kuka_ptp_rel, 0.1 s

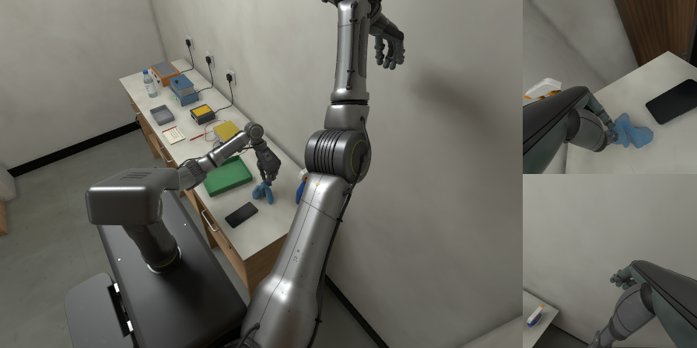R joints 120 -1 36 11 -113 33, 700 122 1627, 0 0 -100, 100 0 0, 114, tips 18 -13 147, 25 124 148, 5 125 149, -15 125 145, -33 123 122. L joints 24 40 84 70 -100 -70, 586 441 964, -3 11 -99, -14 98 11, 0, tips 17 -47 148, 19 -65 150, 7 -52 87, -12 -48 77, -25 -46 70. Torso joints 878. Camera 76 -340 2038, 35 57 -74, 83 -56 -3

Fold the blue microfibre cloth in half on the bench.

L: PTP_REL {A1 1.53, A2 -0.67, A3 -3.20, A4 -0.73, A5 -0.56, A6 -3.06}
